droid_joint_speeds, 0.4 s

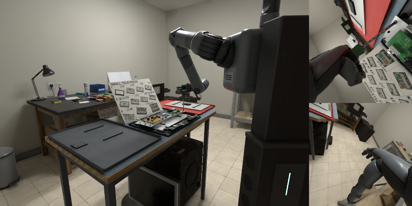R joints 80 120 -104 114 109 -29 -12, 468 -515 183, 0 0 -100, 98 21 0, 96, tips 17 -26 116, 31 121 114, 6 122 115, -20 122 111. L joints 105 48 -143 118 35 -95 68, 551 324 174, 7 98 -17, -98 10 17, 0, tips 23 -36 94, 25 -45 68, 6 -41 67, -13 -38 60. Torso joints 729. Base. Camera -683 453 370, 98 2 -22, 1 -100 -1

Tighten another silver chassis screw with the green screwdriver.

[-0.01, -0.01, -0.01, 0.00, -0.01, 0.02, 0.00, 0.00, 0.000, 0.000, 0.000, 0.000, 0.000, 0.000, 0.000, 0.000, 0.000, 0.000, 0.000, 0.000, -0.02, 0.08, -0.04, 0.03, -0.23, 0.08, -0.05, 1.00, 0.000, 0.000, 0.000, 0.000, 0.000, 0.000, 0.000, 0.008, 0.002, 0.000, 0.015, -0.009, 0.006, 0.000, 0.000, 0.000]
